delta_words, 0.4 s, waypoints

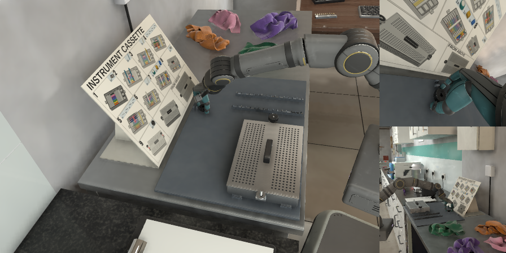R -24 621 780, 0 100 0, -50 0 87, 22, tips 13 15 104, 13 64 106, 5 36 62. Base. Camera 642, -7 67 74, 99 11 0

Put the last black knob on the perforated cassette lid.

R right 0 close 8t500505500i500493500m500500500 B500500500
